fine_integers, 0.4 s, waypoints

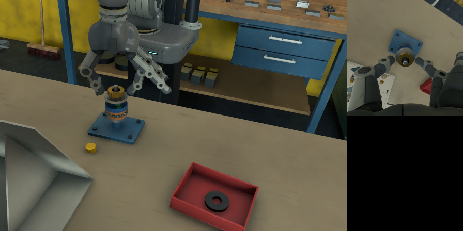R 530 141 135, 0 0 -100, -46 89 0, 54, tips 0 -40 176, 30 124 157, 0 38 178, -30 125 157. Camera 1144 482 565, -77 -23 -59, -34 94 8
52988,14081,13495,-7459,30500,0,5403,0,-3951,17557,3034,12446,15704,0,3783,17831,-3034,12475,15682

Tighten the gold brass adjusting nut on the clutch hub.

52962,14134,13479,-14376,27912,5,5457,0,-3926,17557,3034,12451,15698,0,3754,17824,-3034,12510,15611
